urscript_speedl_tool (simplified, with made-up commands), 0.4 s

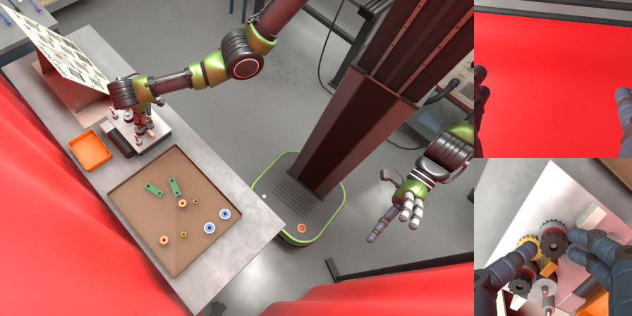R -261 911 582, 1 100 -1, -9 -1 -100, 31, tips 0 -25 145, 12 23 147, -12 23 147. L 384 641 141, -66 -7 -75, -5 100 -5, 126, tips 0 75 145, 12 -74 147, -12 -74 147. Base. Camera 1857, 6 90 43, 100 -7 0

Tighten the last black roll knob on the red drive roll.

right: speedl(in_tool([-0.002, 0.000, 0.007, 0.00, 0.01, -1.45]), a=5)
right: rq_move(193)
right: set_thumb([0.000, 0.000, 0.000])
right: set_index([0.000, 0.000, 0.000])
right: set_middle([0.000, 0.000, 0.000])
left: speedl(in_tool([-0.001, 0.000, -0.001, 0.00, 0.00, 0.00]), a=5)
left: rq_move(0)
left: set_thumb([0.000, 0.000, 0.000])
left: set_index([0.000, 0.000, 0.000])
left: set_middle([0.000, 0.000, 0.000])
set_base([0.000, 0.000, 0.000])
